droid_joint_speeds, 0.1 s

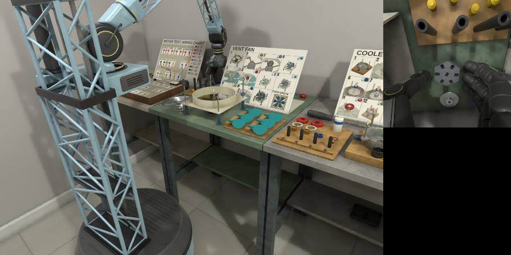R joints 18 53 17 95 -23 36 -67, 762 -75 838, -1 0 -100, 20 98 0, 74, tips 0 -50 176, 30 47 178, 0 47 178, -30 48 178. Torso joints 555. Camera -541 -923 1322, 68 58 -45, 61 -79 -8

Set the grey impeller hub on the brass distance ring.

[0.00, 0.03, -0.01, 0.00, -0.01, -0.03, 0.00, 0.51, 0.000, 0.000, 0.000, 0.000, 0.000, 0.000, 0.000, 0.000, 0.000, 0.000, 0.000, 0.000, -0.001]
